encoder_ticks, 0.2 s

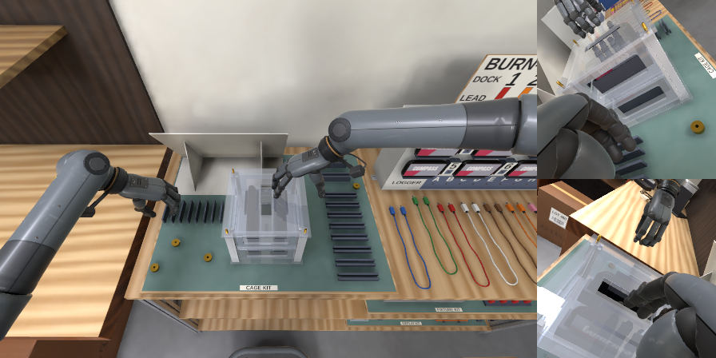R joints 81 63 -96 107 122 -37 -45, 503 -85 239, -10 1 -99, 9 100 0, 96, tips 17 -13 122, 29 106 123, 6 106 125, -18 107 121. L joints 5 45 -6 105 78 -81 -58, 484 291 181, -1 0 -100, -25 97 0, 36, tips 17 -21 124, 26 -73 124, 6 -73 124, -15 -73 121. Torso joints 884. Base. Head -1 52. Camera 127 1 773, 62 -1 -78, -1 -100 0
2974,2763,957,3264,3440,1623,1538,96,17,-13,122,29,106,123,6,106,125,-18,107,121,2105,2559,1975,3242,2934,1125,1387,36,17,-21,124,26,-73,124,6,-73,124,-15,-73,121,884,0,0,2048,2041,2635

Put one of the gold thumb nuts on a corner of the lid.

2981,2825,936,3309,3413,1658,1587,96,17,-13,122,29,106,123,6,106,125,-18,107,121,2072,2552,1979,3252,2915,1154,1394,37,17,-21,124,26,-73,124,6,-73,124,-15,-74,121,884,0,0,2048,2041,2635
